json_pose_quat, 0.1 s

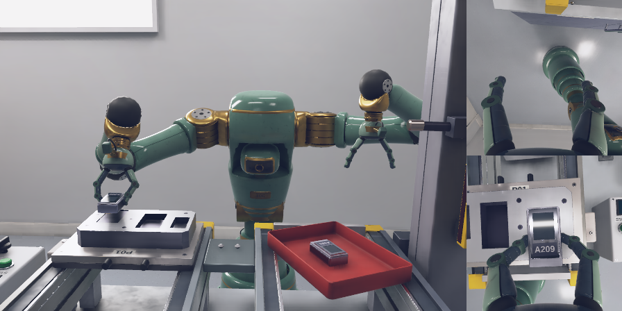R 516 -276 980, 50 0 -86, 0 -100 0, 30, tips 0 -20 96, 0 21 97. L 320 235 1009, 0 0 -100, 0 -100 0, 83, tips 0 50 96, 0 -49 97. Camera 1227 -26 1215, -98 -4 -20, -5 100 0
{"right": {"position": [0.516, -0.276, 0.980], "rotation": [0.001, -0.965, -0.001, -0.261], "gripper": 0.030, "thumb": [0.000, -0.020, 0.096], "index": [0.000, 0.021, 0.097]}, "left": {"position": [0.320, 0.235, 1.009], "rotation": [0.000, -1.000, 0.000, 0.001], "gripper": 0.083, "thumb": [0.000, 0.050, 0.096], "index": [0.000, -0.049, 0.097]}}

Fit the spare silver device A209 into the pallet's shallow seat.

{"right": {"position": [0.515, -0.277, 0.975], "rotation": [0.000, -0.966, -0.001, -0.260], "gripper": 0.015, "thumb": [0.000, 0.001, 0.087], "index": [0.000, -0.009, 0.082]}}
